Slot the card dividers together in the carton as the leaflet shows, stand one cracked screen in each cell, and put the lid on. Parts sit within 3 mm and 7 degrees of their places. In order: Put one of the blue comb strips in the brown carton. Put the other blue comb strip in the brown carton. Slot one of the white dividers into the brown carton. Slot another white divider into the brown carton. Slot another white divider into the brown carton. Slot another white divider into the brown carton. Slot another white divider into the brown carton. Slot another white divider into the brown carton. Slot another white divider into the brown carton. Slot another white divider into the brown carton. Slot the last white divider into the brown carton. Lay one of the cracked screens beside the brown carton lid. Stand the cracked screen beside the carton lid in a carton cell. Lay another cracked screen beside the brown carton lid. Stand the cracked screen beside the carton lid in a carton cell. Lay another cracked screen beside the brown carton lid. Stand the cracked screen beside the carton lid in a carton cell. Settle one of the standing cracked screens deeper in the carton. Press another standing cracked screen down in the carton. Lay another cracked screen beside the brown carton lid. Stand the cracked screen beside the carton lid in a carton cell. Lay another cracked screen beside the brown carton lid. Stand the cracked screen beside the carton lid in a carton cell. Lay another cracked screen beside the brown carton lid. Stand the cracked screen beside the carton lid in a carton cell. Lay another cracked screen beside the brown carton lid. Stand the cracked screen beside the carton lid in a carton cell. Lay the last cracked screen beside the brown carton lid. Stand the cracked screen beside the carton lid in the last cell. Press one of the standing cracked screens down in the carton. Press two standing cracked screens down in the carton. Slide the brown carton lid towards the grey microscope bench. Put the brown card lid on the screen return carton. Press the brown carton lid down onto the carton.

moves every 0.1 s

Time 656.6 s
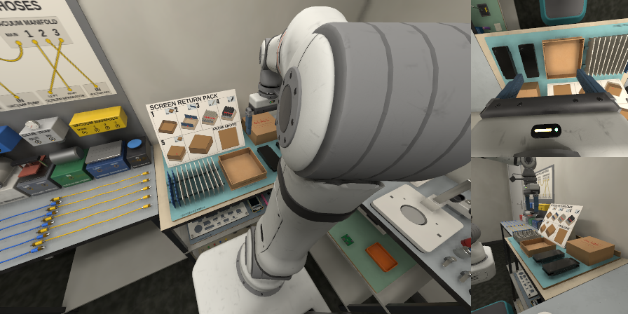C546 R525586369501600500408501461110e521515277 E477546

R500500500500500500460
R497501499500500500460
R493504498500500500460
R486508497500500500460
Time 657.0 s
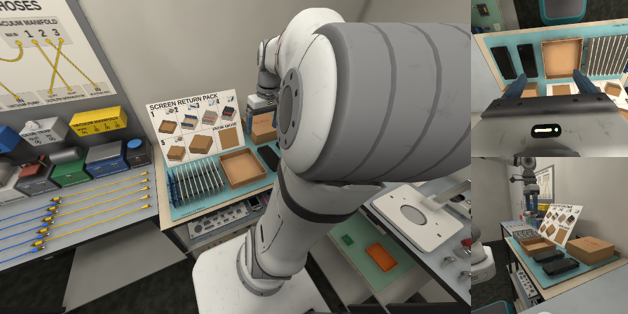C546 R524587368501600500408501461095e521515277 E477546

R478512495500500500460
R469516493500500500460
R462521491500500500460
R458524490500500500460
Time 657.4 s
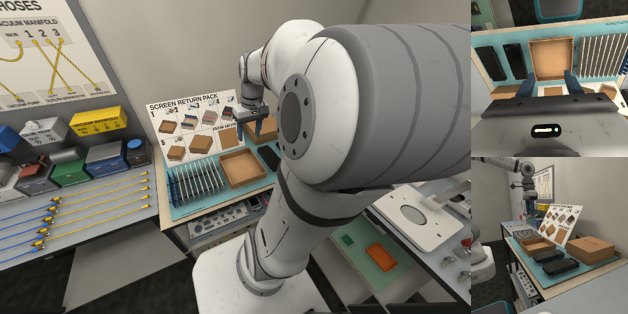C546 R510595365501600500408501461055e522515276 E477546

R457524489500500501460
R460521490500500501463
R466518492
R474513494
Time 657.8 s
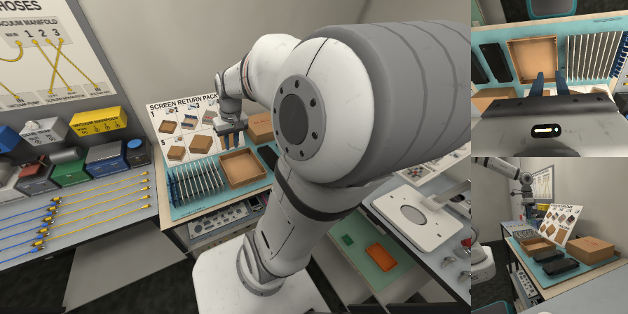C546 R495603361501600500408501461019e521515278 E477546

R483509495
R491505498
hold
R499500500
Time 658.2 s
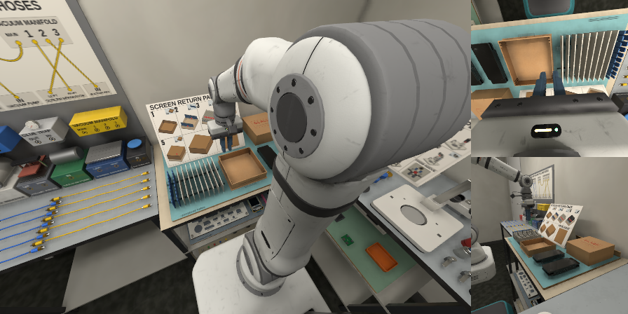C546 R492605361501600500408501461013e521515279 E477546

hold
hold
R498501499
R494503498
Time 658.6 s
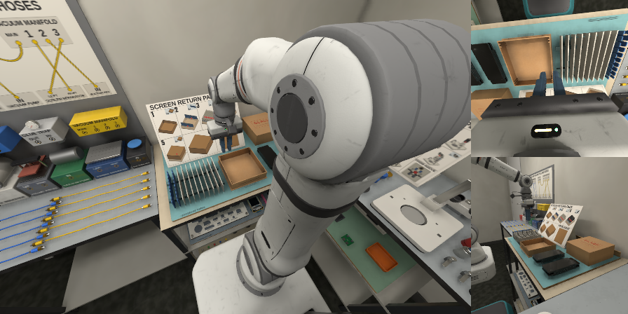C546 R491605360501600500408501461013e521515279 E477546

R486506496
R477510494
R469514491
R463516488
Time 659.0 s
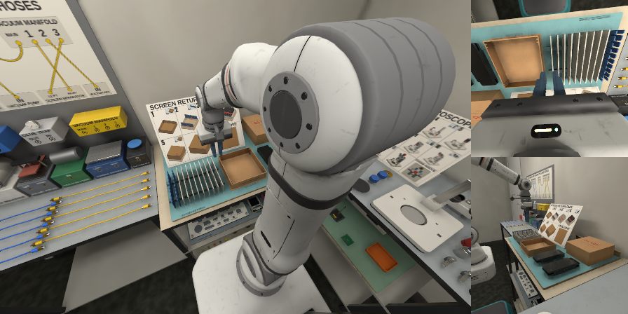C546 R481610357501600500408501461013e520515281 E477546

R459518487
R457519487
R460518489
R467514490
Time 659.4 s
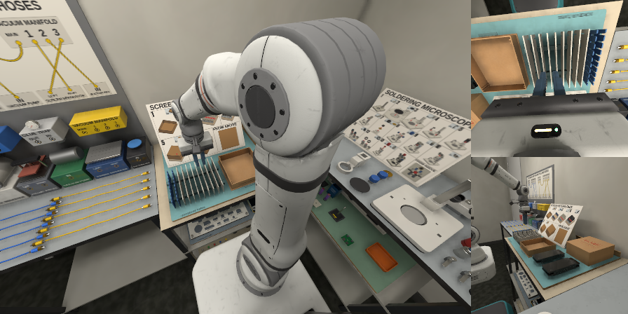C546 R466617353501600500408501461013e515515287 E477546

R475510492
R483507495
R490504497
hold
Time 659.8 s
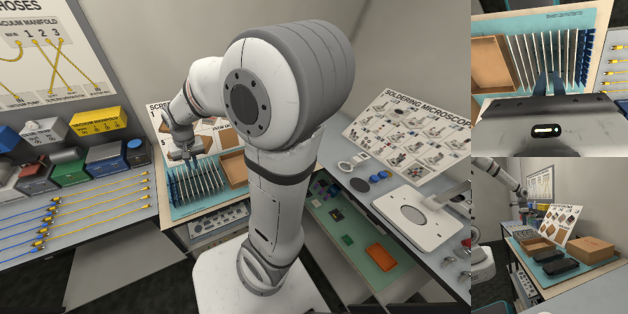C546 R458620350501600500408501461013e511516289 E477546

hold
hold
R499501500
R495503499
R490505498
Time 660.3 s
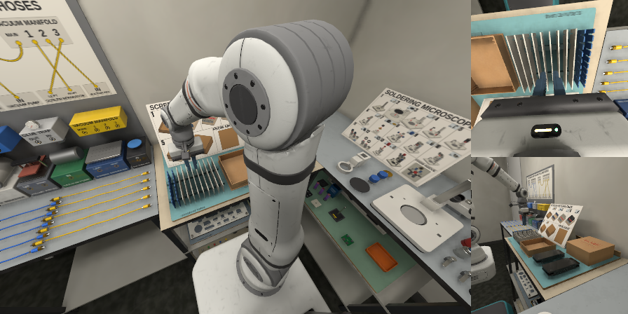C546 R458620350501600500408501461013e510516290 E477546

R483509495
R476514492
R467518489
R463521488
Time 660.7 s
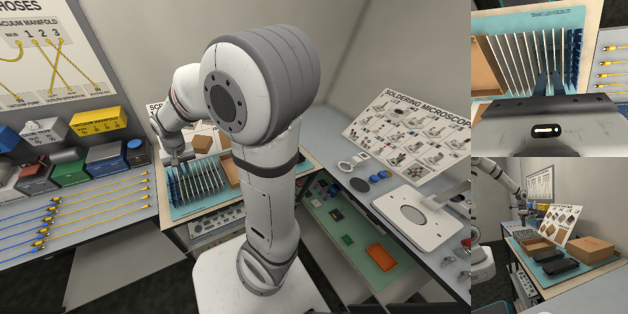C546 R448626347501600500408501461013e504518294 E477546

R464520489
R470517491
R479512493
R486507495
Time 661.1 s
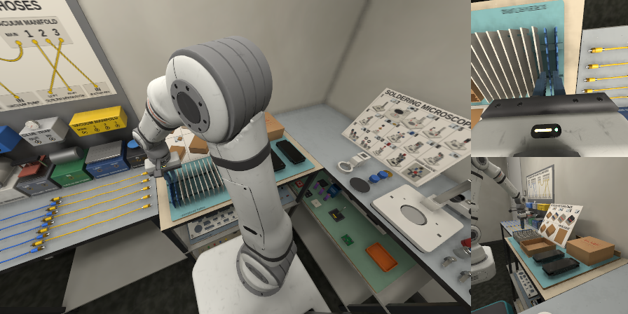C546 R436632343501600500408501461013e495520298 E477546

R493503498
hold
R500500500
hold
R500500499500500500497
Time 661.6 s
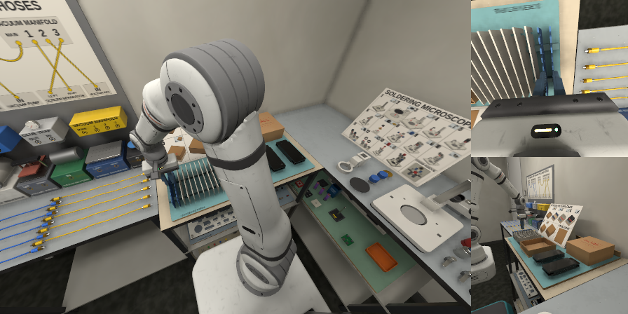C546 R433634342501600500408501461013e494521298 E477546

R497503498
R495505496
R495508496
R498509497
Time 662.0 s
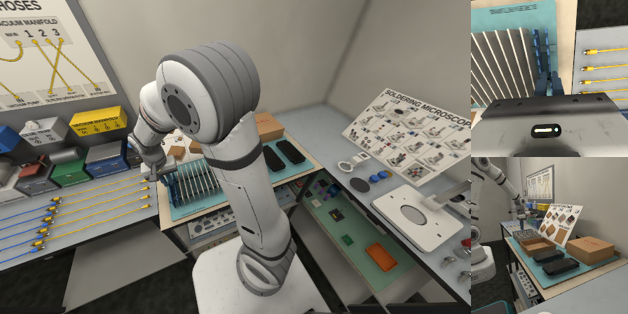C546 R432636341501600500408501461010e492521298 E477546

R499510499
R499508500
R500505500
hold
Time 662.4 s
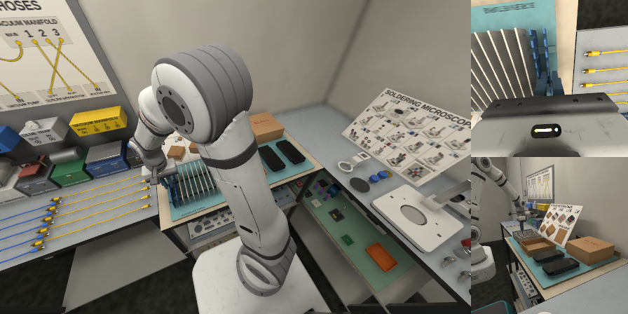C546 R432639341501600500408501461010e490522299 E477546

hold
hold
R500500500500500500490
hold
hold
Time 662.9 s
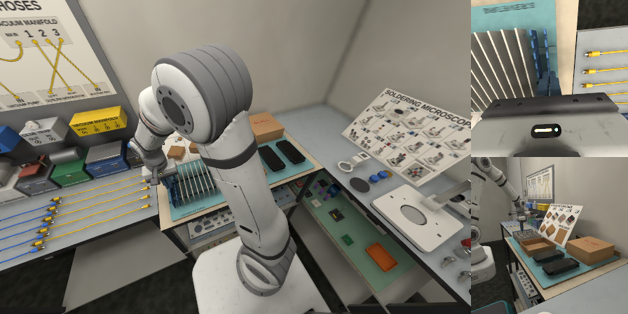C546 R432639341501600500408501461003e490522300 E477546

hold
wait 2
R500494500
R500489500
R500483500
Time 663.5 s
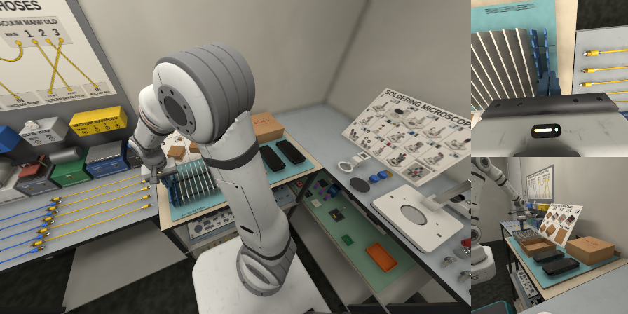C546 R432637341501600500408501461002e491522299 E477546

R500479500
R500471500
R502465502500502500500
R511471508500508500500
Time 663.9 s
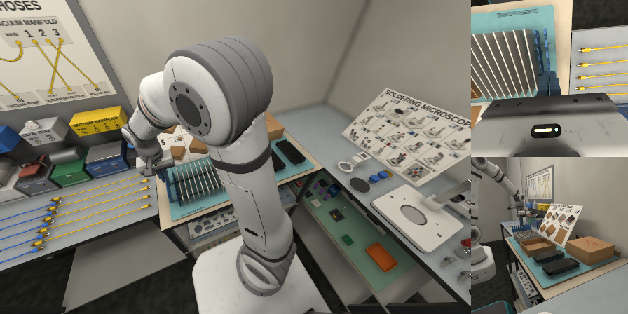C546 R432628341501600500408501461002e497520295 E477546

R520482515500514500500
R527493520500518500500
R529497521500520500500
R530500521500520499500
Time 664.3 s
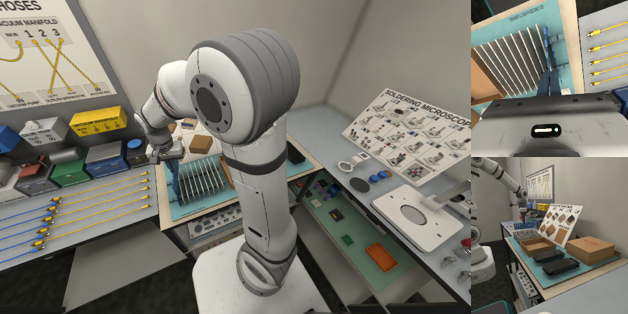C546 R440621347500600500402500481002e502518295 E477546

R529501521500520499500
R529500521500520499500
R529500521500520500500
R529500521501520500500
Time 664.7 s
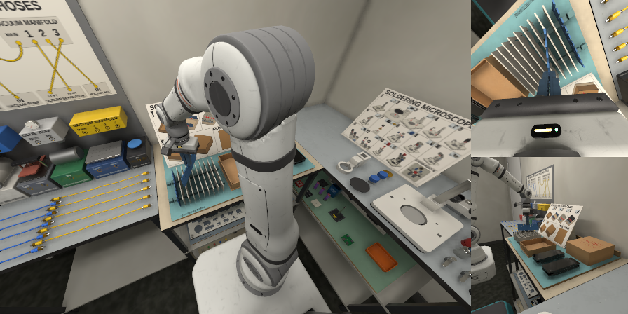C546 R453621357500600499401501513002e506518296 E477546

R528501521501520500500
R528500521500519499500
R529500521500519499500
R529500520500520500500
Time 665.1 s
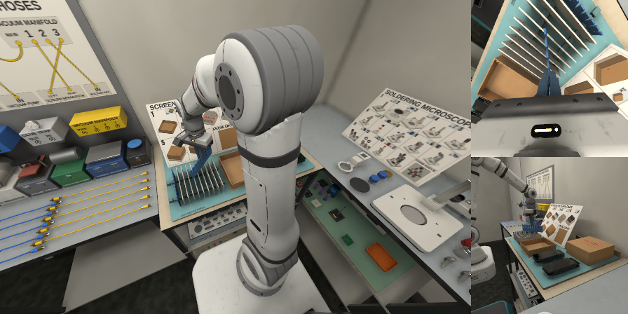C546 R465621366500600499408501540002e509518298 E477546

R529500519501520500500
R528500520500520500500
R528500521500520499500
R529500522500520499500
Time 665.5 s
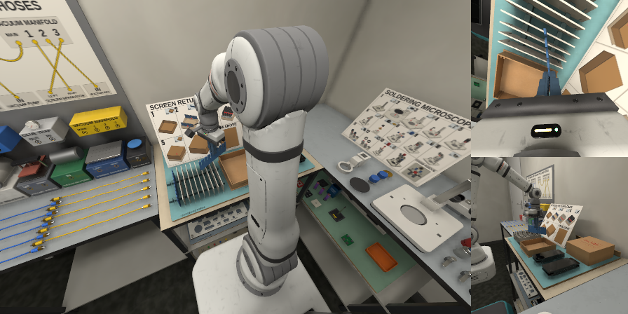C546 R475621373500600499421500562002e511518301 E477546

R529500521501520499500
R529500521501520500500
R528500520500519500500
R526501518500518500500
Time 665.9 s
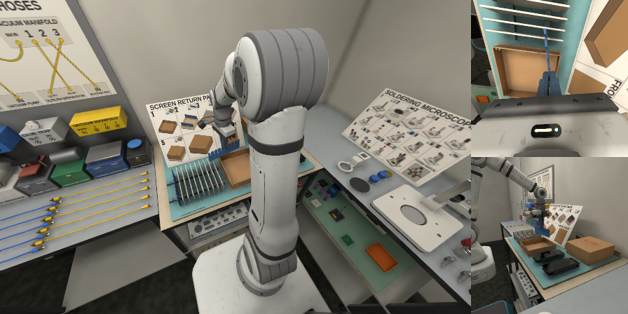C546 R488622383500600499445501584002e513519305 E477546

R524502517500516500500
R520507514500511500500
R517512512500507499500
R512514509
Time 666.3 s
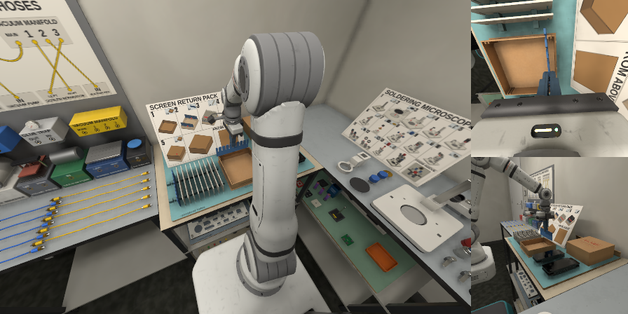C546 R497624389500600499460501592002e514521310 E477546

R508512507
R504507503
hold
hold
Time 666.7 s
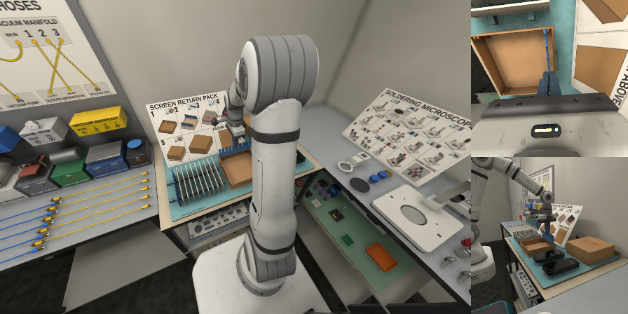C546 R499628391500600499461501592002e514522313 E477546

hold
R500502501
R500505501
R500507500
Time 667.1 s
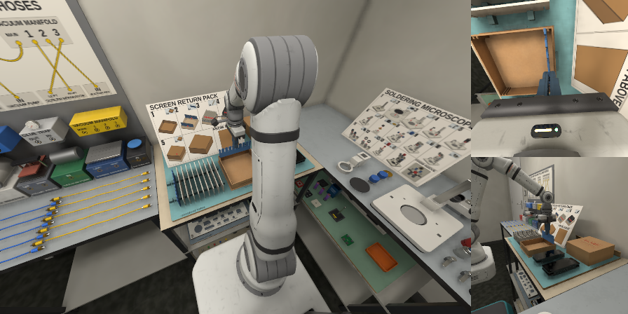C546 R499628391500600499461501592002e514522314 E477546

R500507500
R500507500
R500509500
R500510499
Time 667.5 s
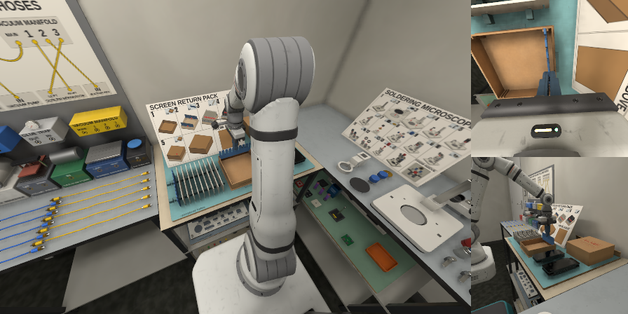C546 R499632391500600499461501592002e514523315 E477546

R500510499
R500510500
R500511500
R500510500
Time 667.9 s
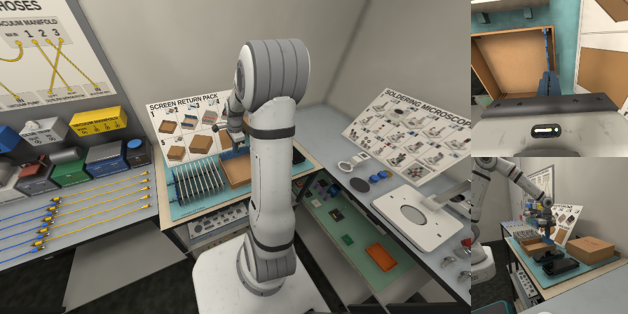C546 R499636391500600499461501592002e514524318 E477546

R500509500
hold
R500502500
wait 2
R500503500
hold
R500504500
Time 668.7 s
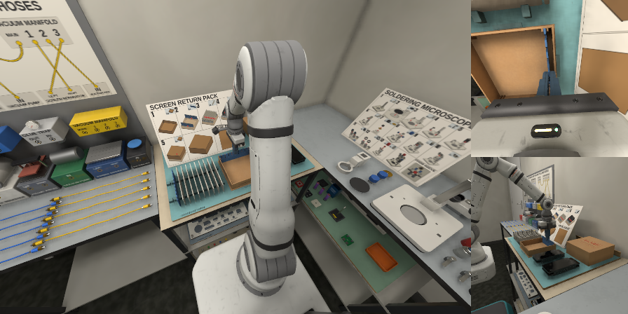C546 R499638391500600499461501592002e513524319 E477546

hold
hold
R500502500
R500501500
R500500500
R500499500
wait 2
R500499500
hold
R500499500
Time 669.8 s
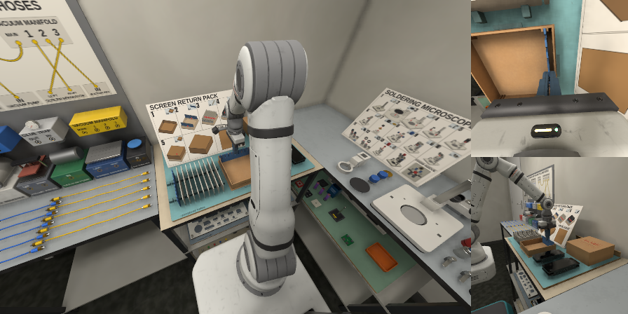C546 R499638391500600499461501592002e513524319 E477546

R500499500
hold
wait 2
R500496500
R500494499
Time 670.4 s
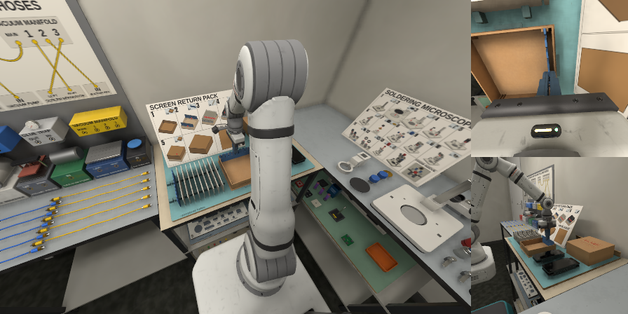C546 R499637391500600499461501592002e513524318 E477546

hold
R500500500
R500503501
R501505500
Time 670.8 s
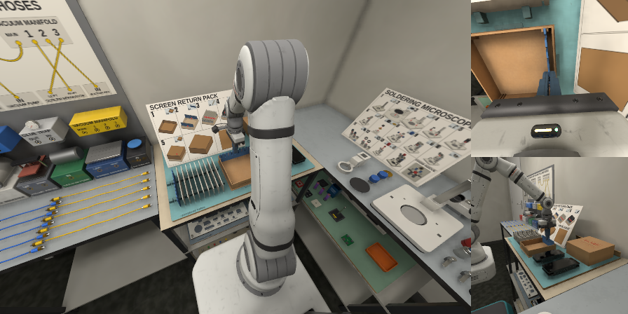C546 R499637391500600499461501592002e513524318 E477546

R500506499
R500507500
R500507500
R500508500
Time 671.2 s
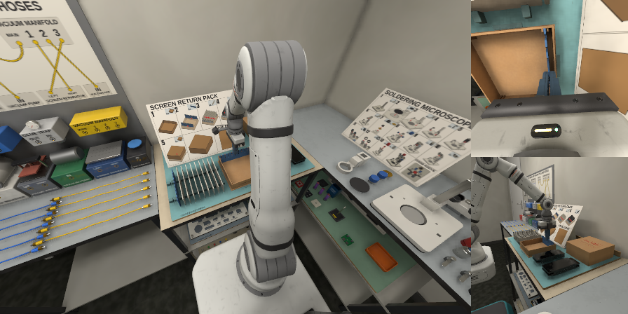C546 R499638391500600499461501592002e513524319 E477546

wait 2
R500506500
R500503500
R500501500
R500498500
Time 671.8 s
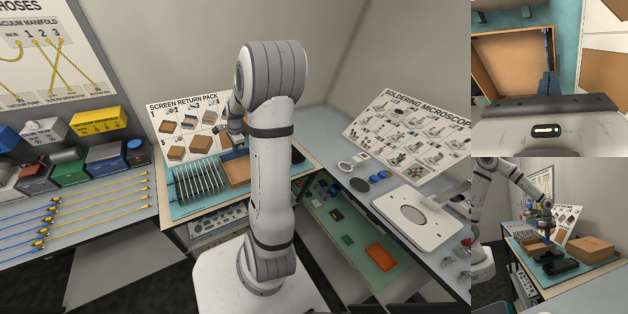C546 R499638391500600499461501592002e513524319 E477546

hold
hold
hold
R500501500
R500502500
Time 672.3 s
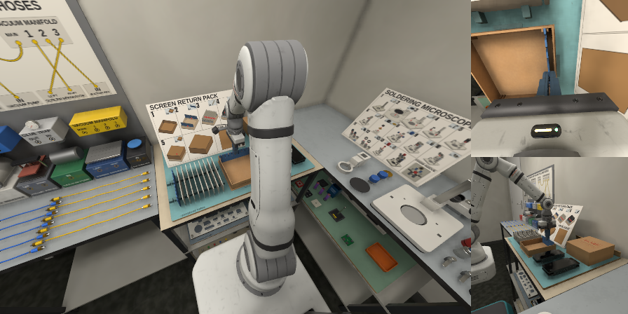C546 R499638391500600499461501592002e513524318 E477546

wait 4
R500501500
hold
hold
R500501500500500500514
R500501500500500500508
hold
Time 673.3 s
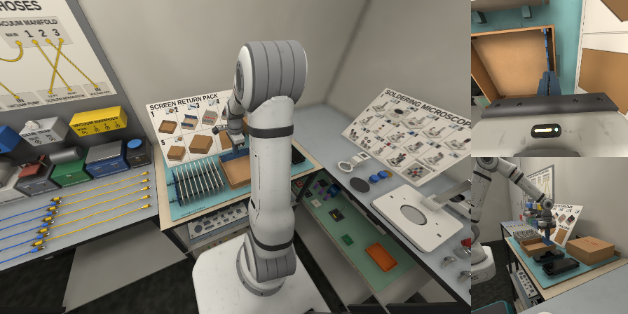C546 R499638391500600499461501592003e513524319 E477546

hold
hold
hold
hold
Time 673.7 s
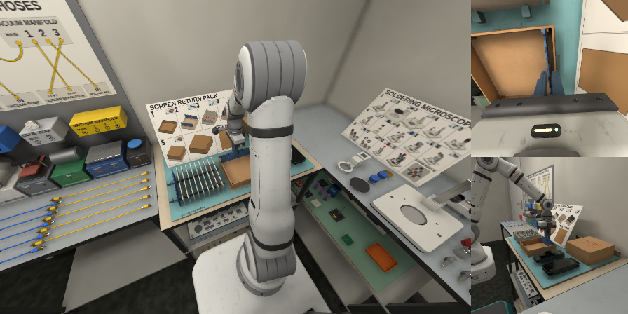C546 R499639391500600499461501592010e513524319 E477546

hold
R500494500
R500487499
R499479498501499500500
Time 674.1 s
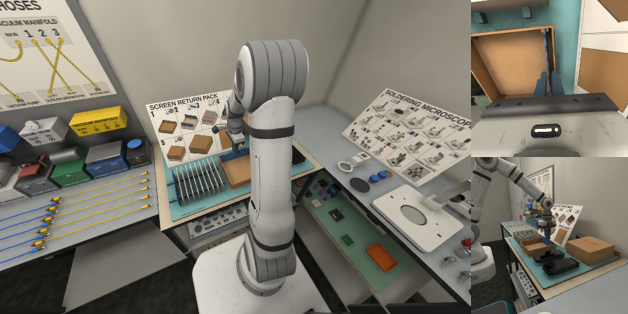C546 R499636391500600499461501592010e514523317 E477546

R496477496500497500500
R488483492500492500500
R481493487500487500500
R475499482500483500500
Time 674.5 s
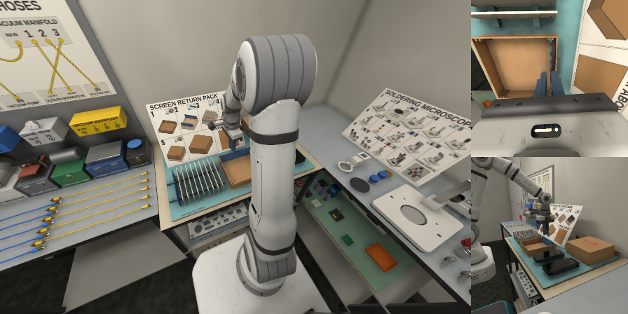C546 R494630388500600500451501587010e513521312 E477546

R473500479500481500500
R472500478499480501500
R472500479499480501500
R472501479500480500500
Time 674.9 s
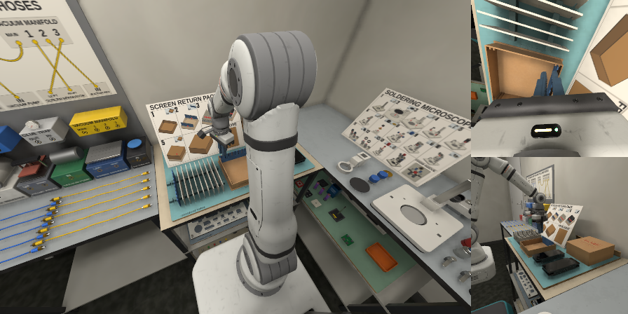C546 R483630379500600499429501571010e510520307 E477546

R471501479500480500500
R472500478500480500500
R473500478500480500500
R472500479500480501500
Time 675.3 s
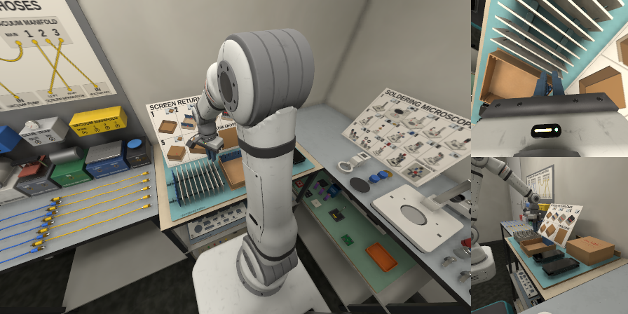C546 R472630370501600500412501548010e508519303 E477546

R472500479499480501500
R472499480499480500500
R472499479500480500500
R472499479500480500500
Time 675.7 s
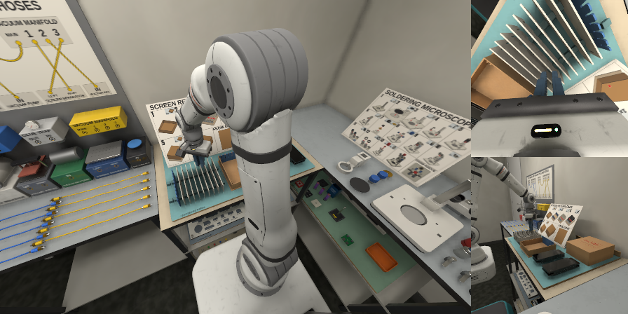C546 R460630361501600500402501520010e505519300 E477546

R472500479500480501500
R471500479499480501500
R472500479499480500500
R472500479500480500500
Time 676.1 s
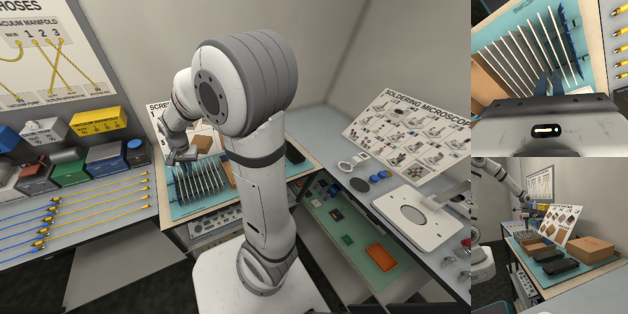C546 R450630354501600500400501495010e502519298 E477546

R473500479500481500500
R475500480500482501500
R478502484499485501500
R484508489499489500500
